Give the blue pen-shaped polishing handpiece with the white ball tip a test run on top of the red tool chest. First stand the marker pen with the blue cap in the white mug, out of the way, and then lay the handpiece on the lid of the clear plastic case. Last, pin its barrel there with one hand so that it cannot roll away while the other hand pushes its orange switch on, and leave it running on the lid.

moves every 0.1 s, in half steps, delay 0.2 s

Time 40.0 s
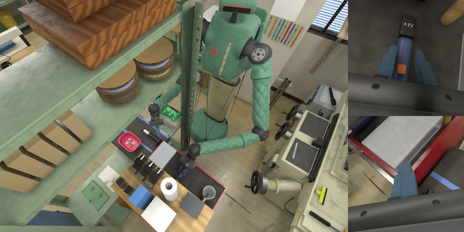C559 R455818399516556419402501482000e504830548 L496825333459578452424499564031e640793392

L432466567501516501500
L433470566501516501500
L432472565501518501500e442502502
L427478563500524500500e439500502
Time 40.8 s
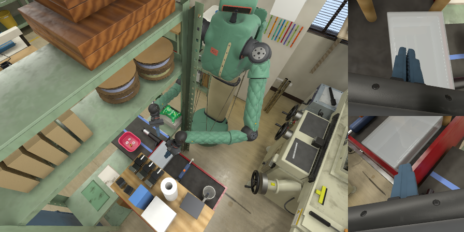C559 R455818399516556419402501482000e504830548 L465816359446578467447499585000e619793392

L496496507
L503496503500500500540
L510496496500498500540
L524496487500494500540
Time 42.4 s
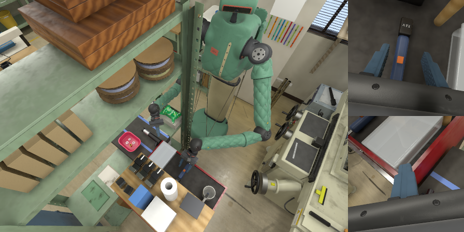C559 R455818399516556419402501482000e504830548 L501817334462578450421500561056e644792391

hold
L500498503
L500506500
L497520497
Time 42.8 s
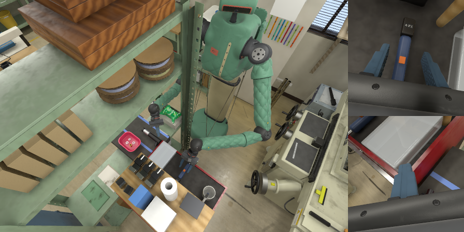C559 R455818399516556419402501482000e504830548 L502817334462578450420500560056e644792392

L491538494
L489554492
L490558493e476518513
L493552493e478518514
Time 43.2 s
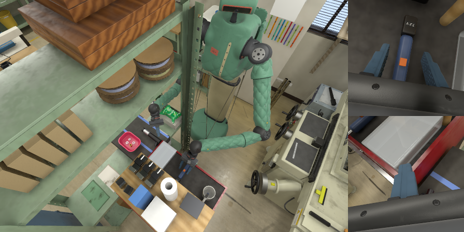C559 R455818399516556419402501482000e504830548 L500826332462578450420500560056e642794393

L494540494
L496524499
L499512501
L499504501
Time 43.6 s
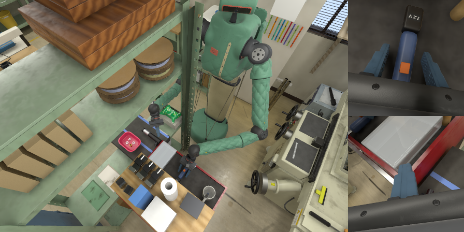C559 R455818399516556419402501482000e504830548 L499836330462578450420500560056e641796395

hold
hold
L501496501500500500460
L501496501500500500460
L500496503499500499460
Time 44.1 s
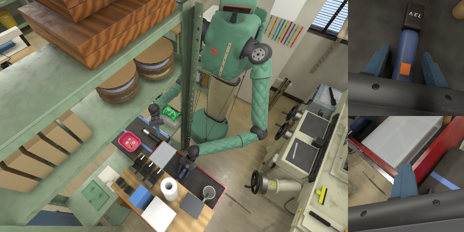C559 R455818399516556419402501482000e504830548 L498837330462578450420500560056e640797396

L499496504499500499460
L500496503500500500490
L500496503500500500490
L500496503500500500490
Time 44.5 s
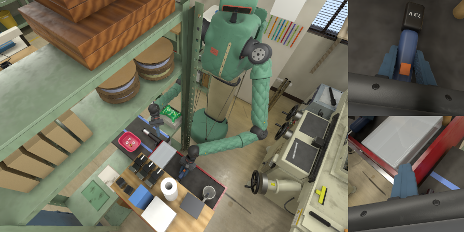C559 R455818399516556419402501482000e504830548 L499837330462578450420500560030e640797395

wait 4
L500484503
L499470504
L493450510500504500500
L483440520500506500500
L465444536500510500500e467494491
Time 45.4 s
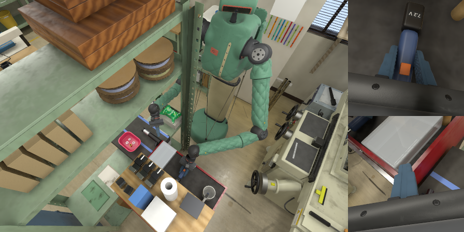C559 R455818398516556419402501482000e504830548 L498833330462578450420500560030e640795394

L447452552500516500500e456500496
L436458563500518500500
L434462564500520500500
L430468566499522501500
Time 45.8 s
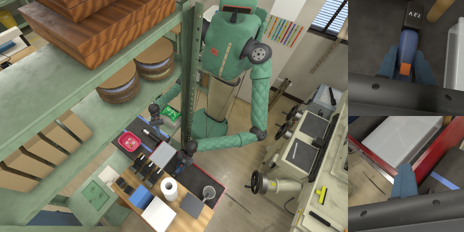C559 R455818399516556419402501482000e504830548 L489822338458578454426500568030e634794392

L430472563499524501500e442496499
L426482562500526500500e438498501
L420486562500528500500e432494498
L426494556500526500500e436492499
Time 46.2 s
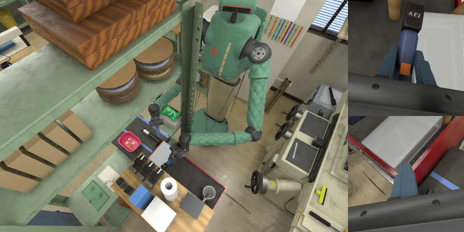C559 R455818399516556419402501482000e504830548 L474816352450578462439500579030e623793392

L434494548501524501500e443492501
L454494536501518501500
L478494520500510500500
L492492509
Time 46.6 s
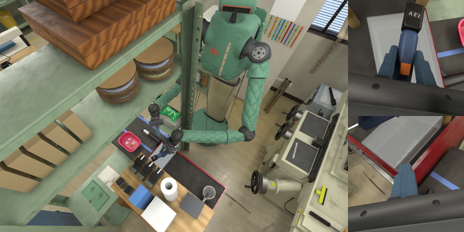C559 R455818399516556419402501482000e504830548 L458816363444578472455500589030e613792392

hold
hold
L503498503
hold
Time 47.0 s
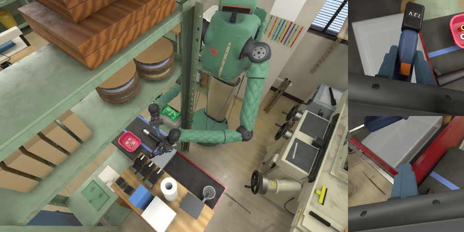C559 R455818399516556419402501482000e504830548 L456815365443578474458500591030e612791391

hold
hold
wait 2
L501506501499500501500
L503514500
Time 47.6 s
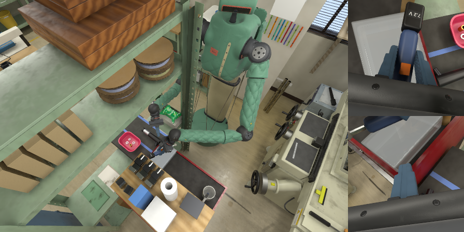C559 R455818399516556419402501482000e504830548 L456816365443578474458500591030e612791392

L503524500
L501528501
L500524503
L500512503499500501514
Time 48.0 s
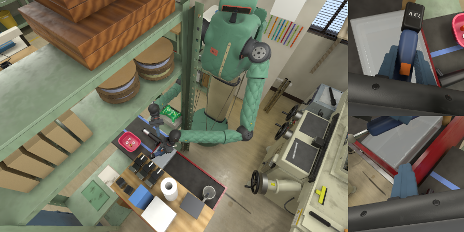C559 R455818399516556419402501482000e504830548 L457821364443578473458500591030e613793393

L503504503
L503500503
hold
hold
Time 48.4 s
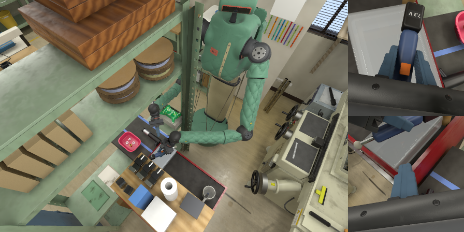C559 R455818399516556419402501482000e504830548 L457824364442577473458500591044e614794393

hold
L509490506
R501496501 L519482512501498499500
R500492494 L534470519e517502500
